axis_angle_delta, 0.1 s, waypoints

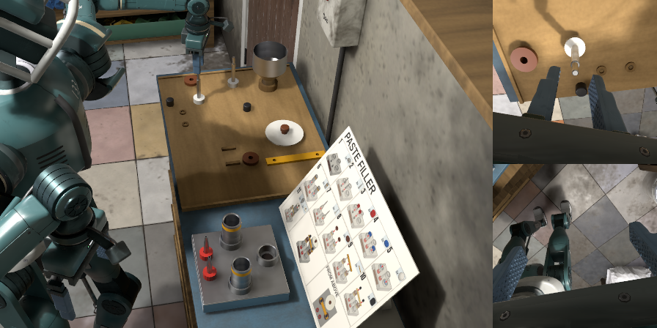R 310 -280 389, 0 0 -100, 0 -100 0, 110. L 155 631 142, -1 -1 -100, 14 -99 0, 32. Base. Camera 695 -754 1227, -19 68 -71, 95 30 3

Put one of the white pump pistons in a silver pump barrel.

right position: 0.0 0.1 -0.1
left position: 0.0 0.1 -2.9; rotation: 0.36 -0.61 -0.71 0.7
base: 0.1 0.0 0.0
